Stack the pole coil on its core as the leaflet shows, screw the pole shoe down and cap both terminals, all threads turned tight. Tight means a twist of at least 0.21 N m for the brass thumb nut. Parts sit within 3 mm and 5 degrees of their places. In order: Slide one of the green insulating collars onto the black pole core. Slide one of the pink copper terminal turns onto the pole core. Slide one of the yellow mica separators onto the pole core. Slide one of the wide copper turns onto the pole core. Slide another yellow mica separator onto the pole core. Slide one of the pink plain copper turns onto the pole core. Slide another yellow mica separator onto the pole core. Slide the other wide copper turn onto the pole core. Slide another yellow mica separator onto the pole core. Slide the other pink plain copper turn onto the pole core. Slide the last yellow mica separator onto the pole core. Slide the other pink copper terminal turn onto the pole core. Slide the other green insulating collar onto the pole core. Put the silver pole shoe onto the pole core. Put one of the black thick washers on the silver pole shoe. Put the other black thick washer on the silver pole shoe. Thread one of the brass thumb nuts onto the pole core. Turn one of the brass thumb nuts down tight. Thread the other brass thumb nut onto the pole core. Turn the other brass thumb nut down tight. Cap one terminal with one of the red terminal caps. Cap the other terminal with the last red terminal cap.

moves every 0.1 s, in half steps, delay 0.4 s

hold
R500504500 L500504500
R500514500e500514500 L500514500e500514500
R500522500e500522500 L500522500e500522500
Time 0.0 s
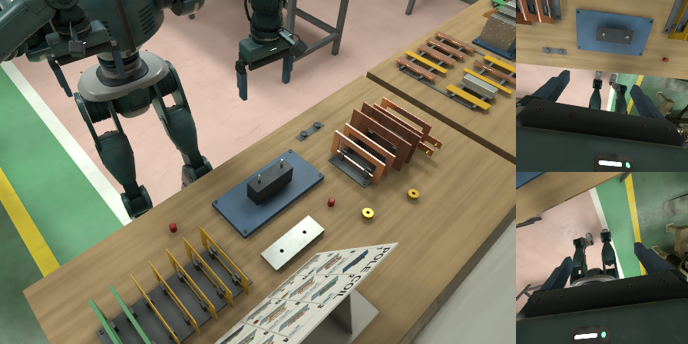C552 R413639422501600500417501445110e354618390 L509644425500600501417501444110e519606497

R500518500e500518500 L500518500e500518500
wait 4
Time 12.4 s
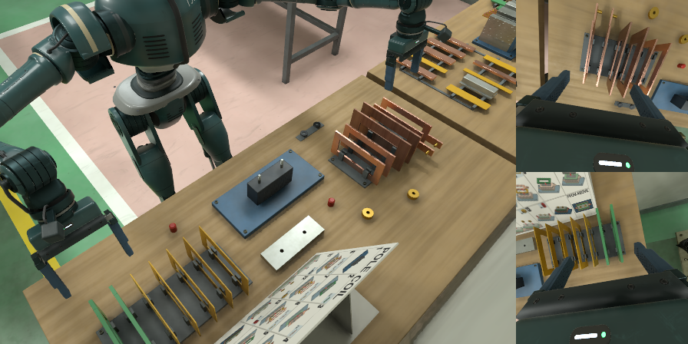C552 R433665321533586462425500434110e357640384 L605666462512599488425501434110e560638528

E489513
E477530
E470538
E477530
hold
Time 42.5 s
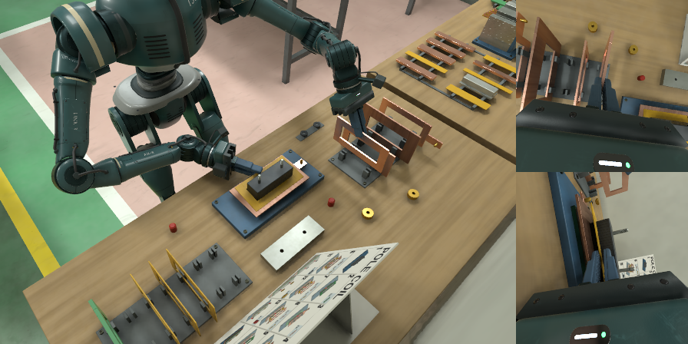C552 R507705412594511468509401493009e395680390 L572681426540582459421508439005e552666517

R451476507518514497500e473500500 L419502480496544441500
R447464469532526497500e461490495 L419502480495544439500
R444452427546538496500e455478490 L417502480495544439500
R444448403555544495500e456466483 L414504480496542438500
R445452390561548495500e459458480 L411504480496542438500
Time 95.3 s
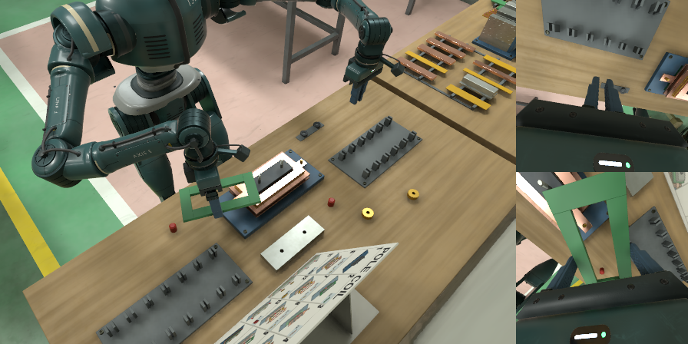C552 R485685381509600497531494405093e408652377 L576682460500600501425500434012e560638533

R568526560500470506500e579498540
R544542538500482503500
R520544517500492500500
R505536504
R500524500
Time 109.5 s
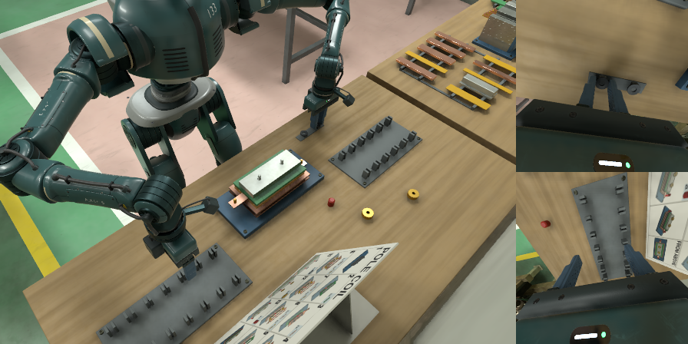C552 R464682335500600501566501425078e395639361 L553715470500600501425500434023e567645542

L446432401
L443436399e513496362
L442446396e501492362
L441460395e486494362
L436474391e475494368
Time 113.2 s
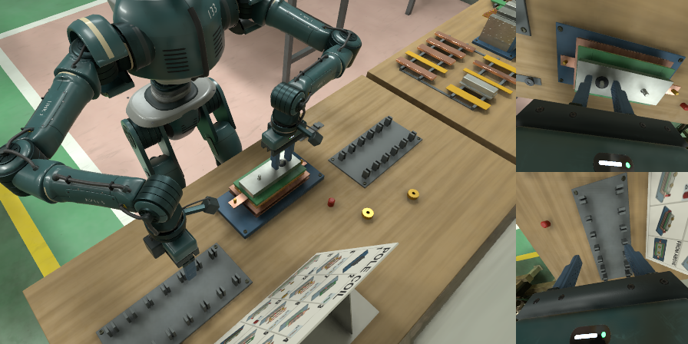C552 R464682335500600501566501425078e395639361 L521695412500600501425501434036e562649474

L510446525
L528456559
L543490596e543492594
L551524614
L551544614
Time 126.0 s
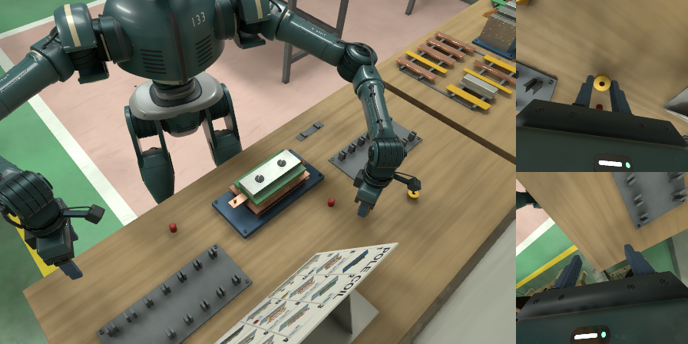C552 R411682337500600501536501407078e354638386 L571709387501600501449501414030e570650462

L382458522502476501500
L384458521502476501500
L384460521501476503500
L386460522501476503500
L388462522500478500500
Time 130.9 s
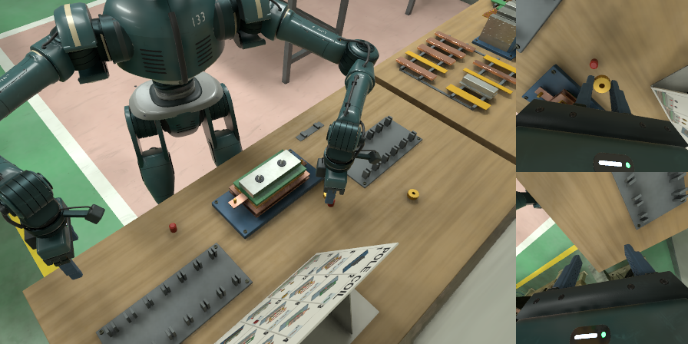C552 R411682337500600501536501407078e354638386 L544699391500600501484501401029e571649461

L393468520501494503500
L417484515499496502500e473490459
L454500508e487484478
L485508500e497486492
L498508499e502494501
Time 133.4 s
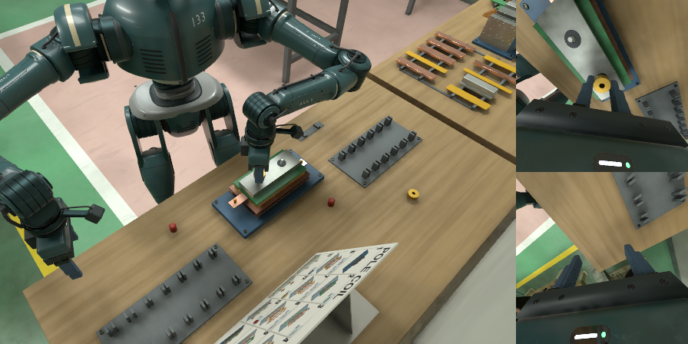C552 R411682337500600501536501407078e354638386 L506692399500600501492501400029e562647447

L501502498500618500500e501488498
L501502498500620500500
L501502498500620500500
L501502498500620500500
L501502498500618500500
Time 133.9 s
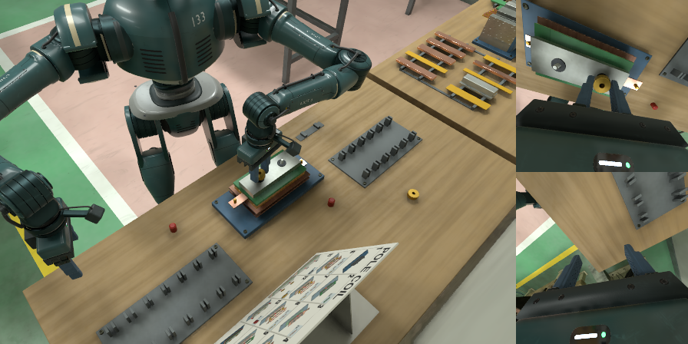C552 R411682337500600501536501407078e354638386 L506692399500600501419501441029e563645447

L501502498500618500500e499490497
L501502498500620500500
L501502498500620500500
L501502498500618500500
L501502498500620500500e499490497
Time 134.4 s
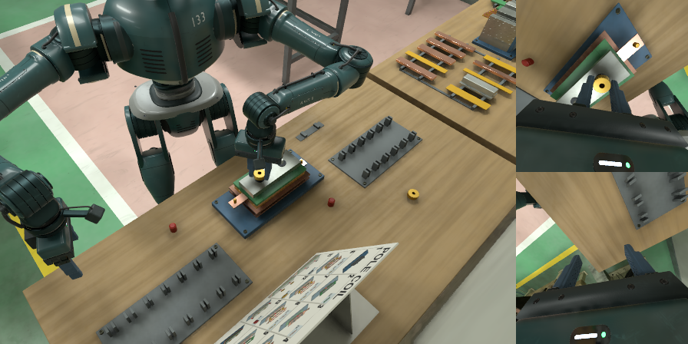C552 R411681337500600501536501407078e354638386 L506692399501600500411501546029e563643447

L501502498500620500500
L501502498500620500500
L501502498500620500500
L501502498500620500500
L501502498500618500500e499490497
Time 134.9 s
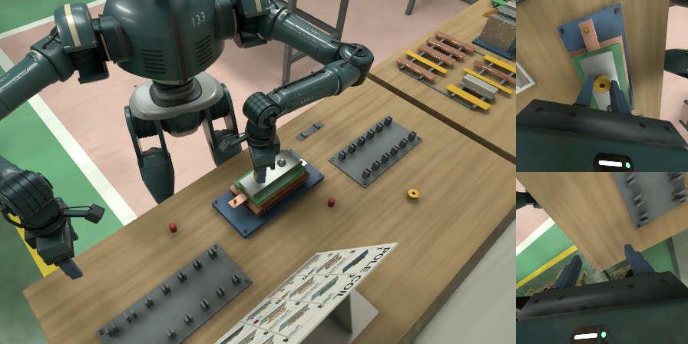C552 R411681337500600501536501407078e354638386 L506692399500600499502501600029e563641447

L501502498500618500500
L501502498500620500500
L501502498500620500500
L501502498500620500500
L501502498500614500514e502492501
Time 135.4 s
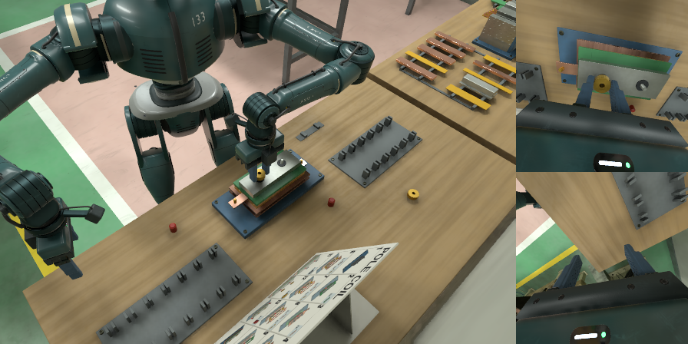C552 R411682337500600501536501407078e354638386 L506692399499600499590501543029e563640447

L501502498500540500508
L501502498500446500500
L501502498500394500500
L501502498500380500500
L500500500500380500500e500498500
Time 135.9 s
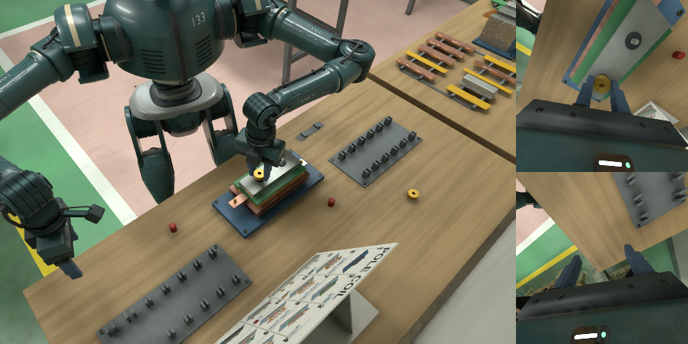C552 R411682337500600501536501407078e354638386 L506692399499600500583501445029e563639447

L500500500500382500500
L500500500500382500500
L500500500500382500500
L500500500501382498500
L500502500501380498500
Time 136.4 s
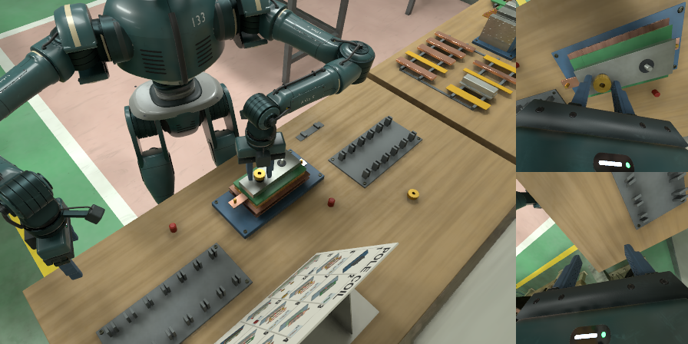C552 R411682337500600501536501407078e354638386 L506692398499600499592501539037e563640447

L500500500500380500500e500500500
L500500500500382500500
L500500500500382500500
L500500500500382500500
L499500502500382500500
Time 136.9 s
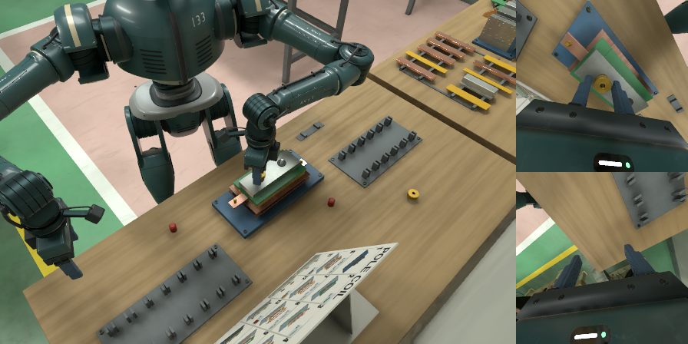C552 R411682337500600501536501407078e354638386 L506692398501600499505501600037e563642447

L499500502500382500500e498502499
L500500500500380500500
L501500498500380500500
L500500500500382500500
L500500500500382500500
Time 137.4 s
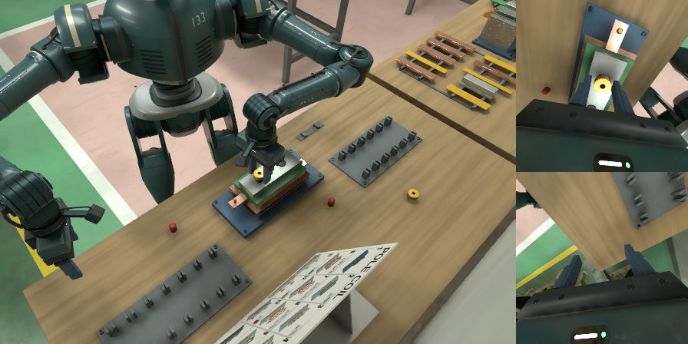C552 R411682337500600501536501407078e354638386 L506692399501600500413501549037e563644447

L500500500500382500500e498506499
L500500500500380500500
L500500500500380500500
L500500500500382500500e501506503
L500500500500382500500
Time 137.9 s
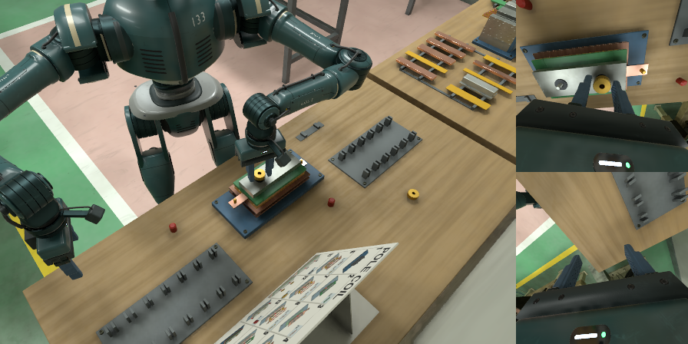C552 R411682337500600501536501407078e354638386 L506692399500600501418501443037e563646447

L500500500500384500500
L498500499500422500500
L498500499500468500500
hold
hold
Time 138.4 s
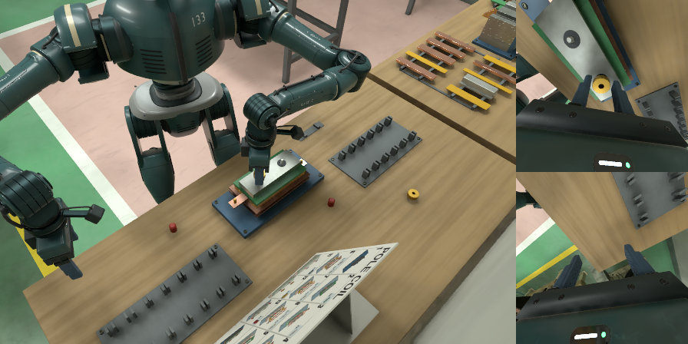C552 R411682337500600501536501407078e354638386 L506692399499600501515501401037e562648447

L500500500500550500486
L500500500500600500500e503486499
L500500500500618500500
L503500499498618499500
L503500499498620499500
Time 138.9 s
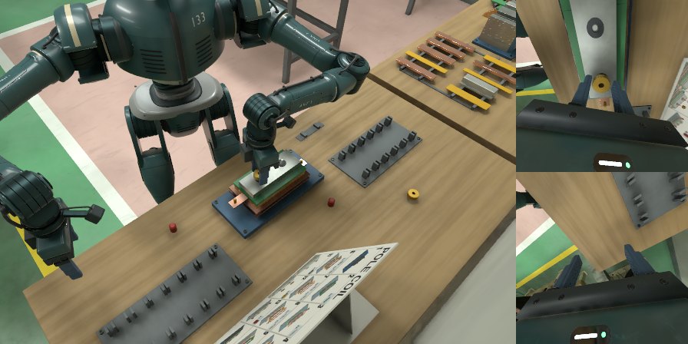C552 R411682337500600501536501407078e354638386 L506692399499600501535501406037e562649447

L501500496500618500492
L501500496500618500500e501488498
L501500496500618500500
L501500496500618500500
L501500496499618502500
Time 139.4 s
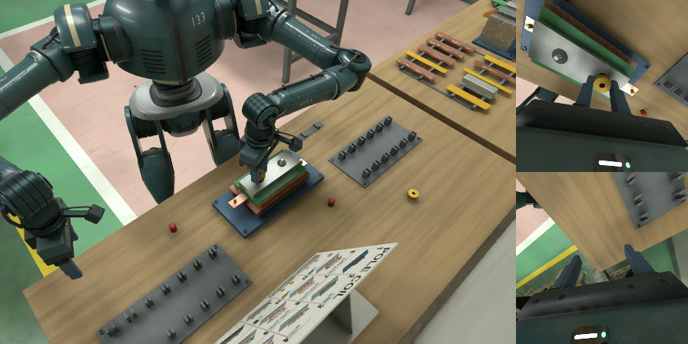C552 R411682337500600501536501407078e354638386 L506692399500600501432501427029e562646447

L501500496499618502500e504488501
L500500496497618501500
L500500496497620501500
L500500496500620500500
L499500497500618500500
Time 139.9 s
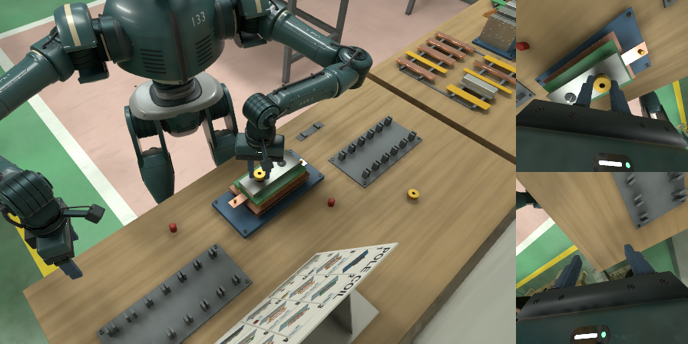C552 R411682337500600501536501407078e354638386 L506692399501600501404501529029e563644447

L499500497499618502500e502490501
L499500497499618502500
L499500497500618500500
L499500497500618500500
L498500499500618500500
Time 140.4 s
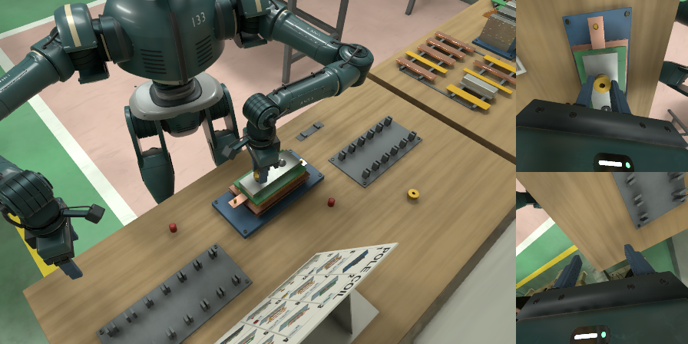C552 R411682337500600501536501407078e354638386 L506692399501600500484501599029e563642447

L500500500500620500500e502490501
L500500500500620500500
L500500500500618500500
L500500500502618501500
L500500500500620500500
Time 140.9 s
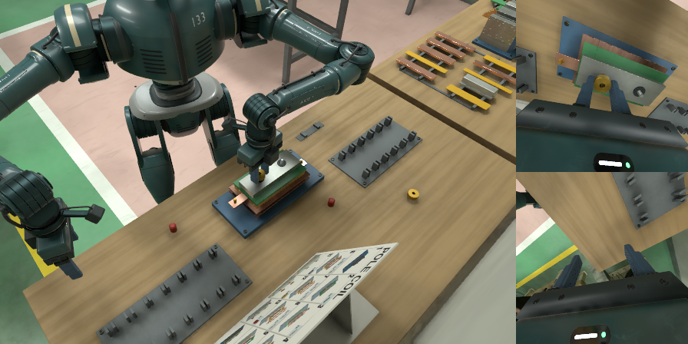C552 R411682337500600501536501407078e354638386 L506692398500600499581501558029e563640447

L500500500500602500514e502490501
L500500500500520500508
L500500500500430500500
L500502500500390500500
L500502500500382500500
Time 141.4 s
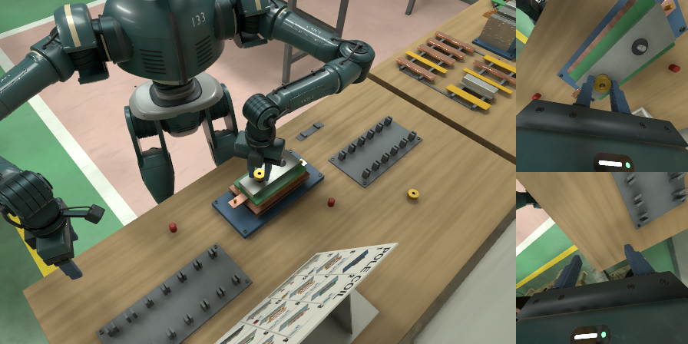C552 R411682337500600501536501407078e354638386 L506693399499600500585501447034e563639447

L500500500500382500500e500502500
L500500500500382500500
L500500500500380500500
L500500500500382500500
L500500500500380500500e500502500
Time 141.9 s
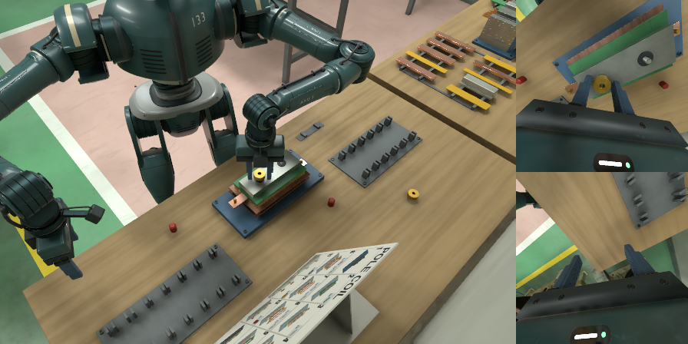C552 R411682337500600501536501407078e354638386 L506693398499600499595501532037e563640447

L500500500500380500500
L500500500500382500500
L502500501500382500500
L500500500500382500500e500502500
L500500500500382500500
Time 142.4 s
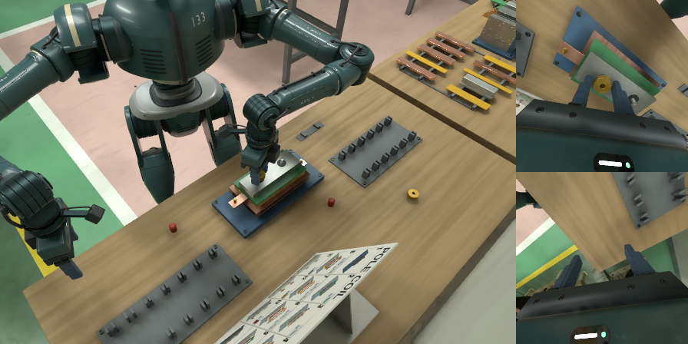C552 R411682337500600501536501407078e354638386 L506693398500600499522501597037e563642447

L500500500500380500500
L500500500500382500500
L500500500500382500500
L500500500500380500500e500500500
L499500502500380500500
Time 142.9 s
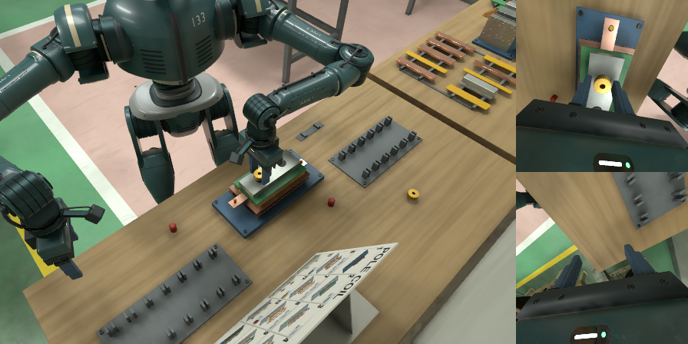C552 R411682337500600501536501407078e354638386 L506693398501600500423501563037e563644447

L500500500500382500500
L500500500500382500500
L500500500500382500500
L498500499499382502500
L498500499500382500500e500502500
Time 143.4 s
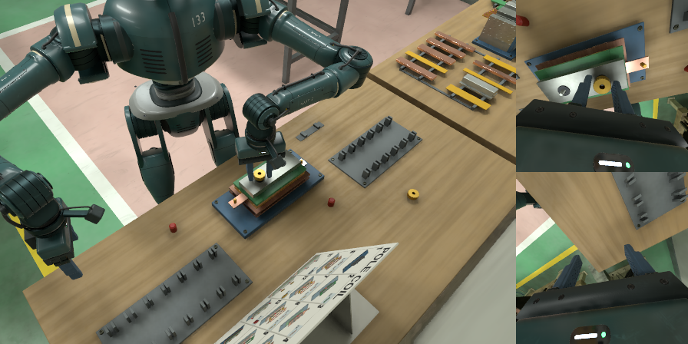C552 R411682337500600501536501407078e354638386 L506693399501600501414501448037e563645447

L500500500500382500500
L500500500500388500500
L502500501500430500500
L500500500500476500500
hold
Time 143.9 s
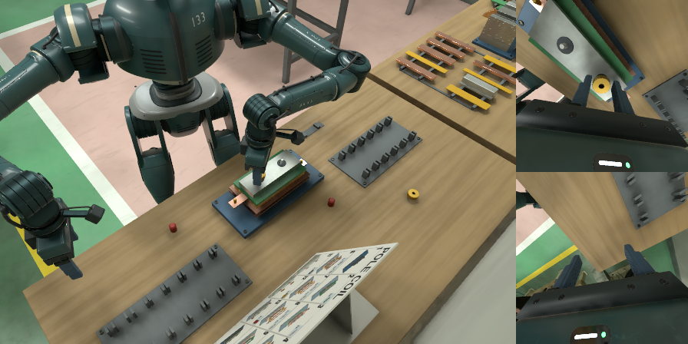C552 R411682337500600501536501407078e354638386 L506693399499600501508501400037e562647447

hold
L500500500500550500486
L500500500500600500500
L500500500500618500500
L501500498500618500500e503486499
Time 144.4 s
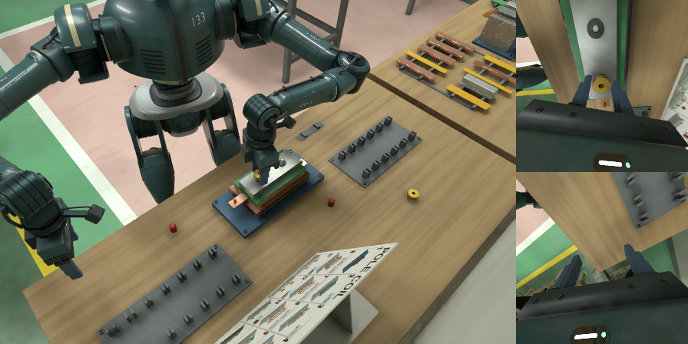C552 R411682337500600501536501407078e354638386 L506693399499600501539501408037e562648447

L501500498500618500500
L501500498500618500492
L501500498500618500500
L501500498500620500500e504490501
L501500498500618500500
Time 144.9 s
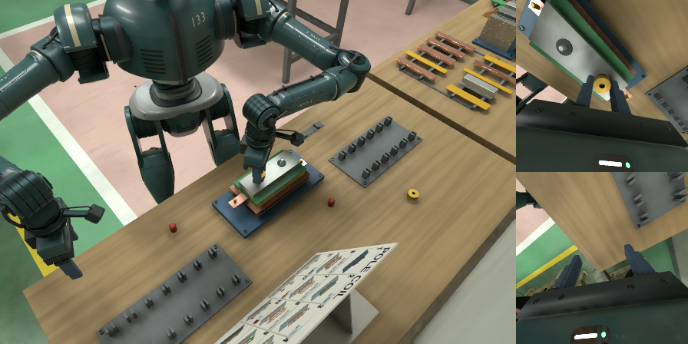C552 R411682337500600501536501407078e354638386 L506693399500600502450501413029e562646447

L501500498500618500500
L501500498500618500500
L501500498500618500500e504488501
L501500498500620500500
L501502498500620500500
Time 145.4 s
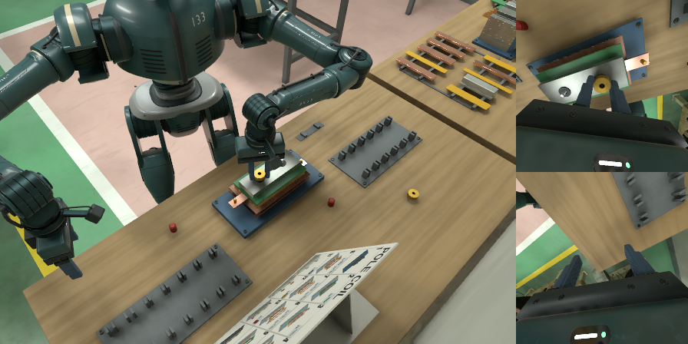C552 R411681337500600501536501407078e354638386 L506693399501600501402501518029e563644447

L501502498500618500500
L501502498502618501500
L501502498502618501500e499492497
L501500498500620500500
L501500498500620500500
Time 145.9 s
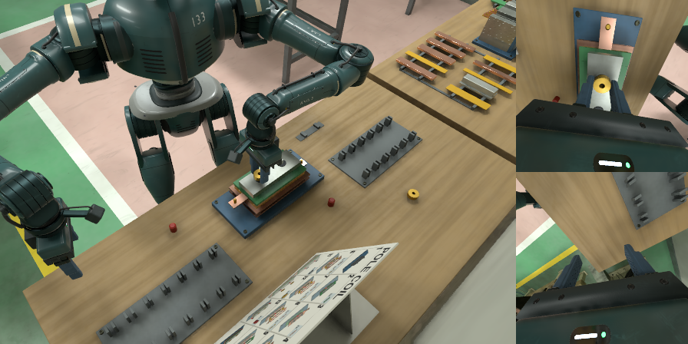C552 R411682337500600501536501407078e354638386 L506693399501600499462501593029e563643447

L501500498500618500500
L501500498500618500500e499490497
L501500498500620500500
L501500498500618500500
L501500498500618500500
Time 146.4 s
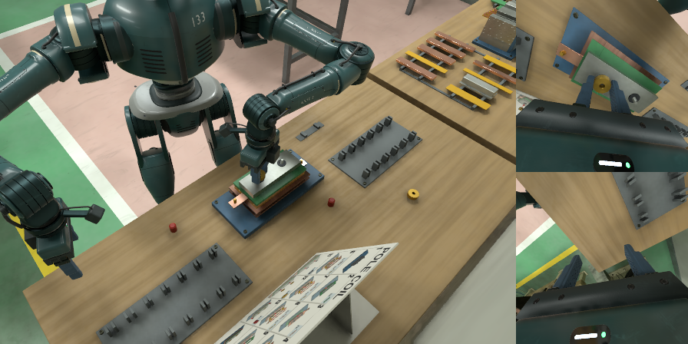C552 R411682337500600501536501407078e354638386 L506693398500600499567501575029e563641447

L501500498500618500500e502492501
L501500498500602500514
L501500498500520500508
L502500501500432500500
L501500503500390500500
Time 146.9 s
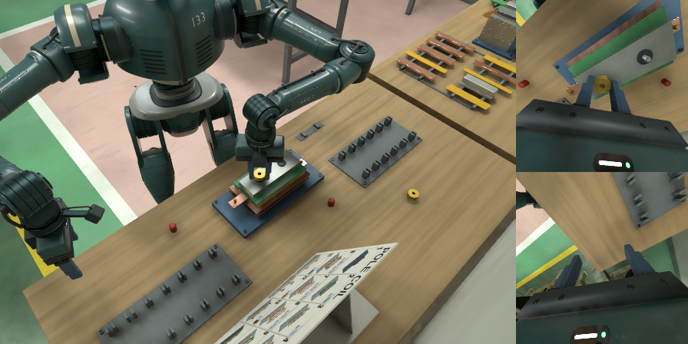C552 R411682337500600501536501407078e354638386 L506693399499600500596501473029e563639447

L499500502500382500500e500500500
L498502499500380500500
L498500499500380500500
L500500500500380500500
L500500500500382500500
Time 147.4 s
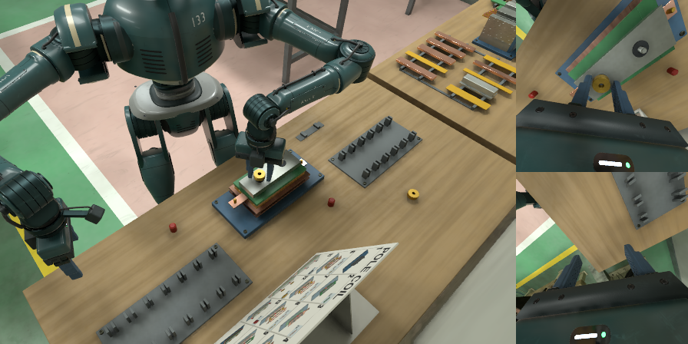C552 R411682337500600501536501407078e354638386 L506693399499600499599501511037e564640447

L500500500500382500500e500500500
L500500500500382500500
L502500501500380500500
L502502501500382500500
L500500500500382500500
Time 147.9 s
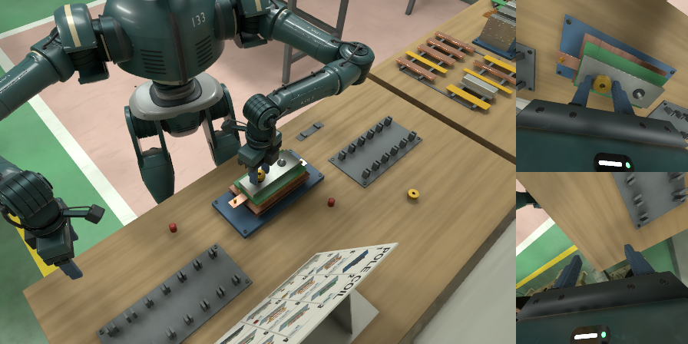C552 R411682337500600501536501407078e354638386 L506693398500600499544501590037e563641447

L498500499500382500500e500502500
L500500500500380500500
L500500500500380500500
L500500500500382500500
L500500500500382500500e500504500
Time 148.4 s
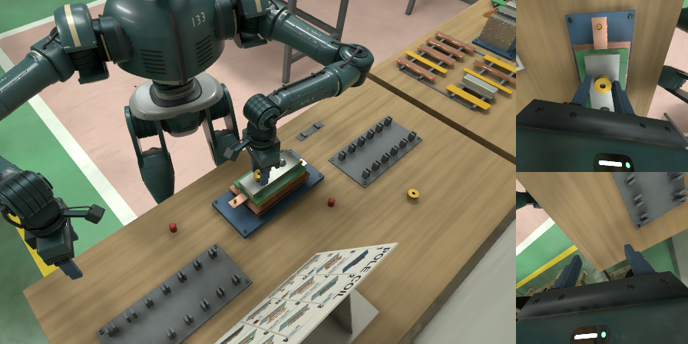C552 R411682337500600501536501407078e354638386 L506693398501600499439501579037e563643447

L500500500500382500500
L500500500500382500500
L499500502499380502500
L500500500499382502500e499506502
L500500500500382500500
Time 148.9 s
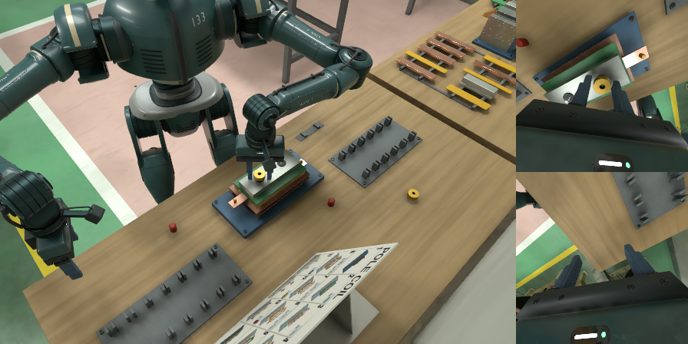C552 R411682337500600501536501407078e354638386 L506693399501600501402501479037e563645447

L500500500500382500500
L500500500500382500500
L500500500500388500500e498506499
L500500500500430500500
L500500500500476500500
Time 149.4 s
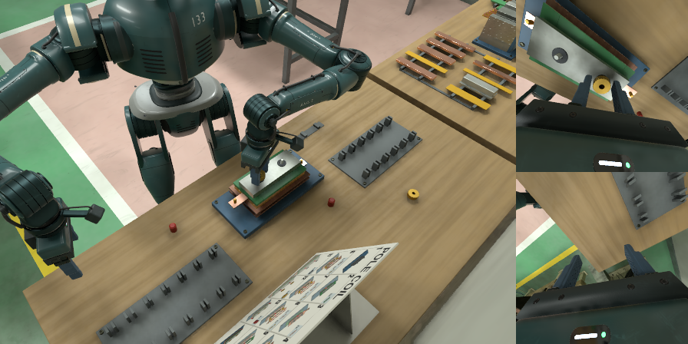C552 R411682337500600501536501407078e354638386 L506693399500600501486501401037e562648447

hold
L500500500500500500500
hold
L500500500500508500486
L500500500500550500500
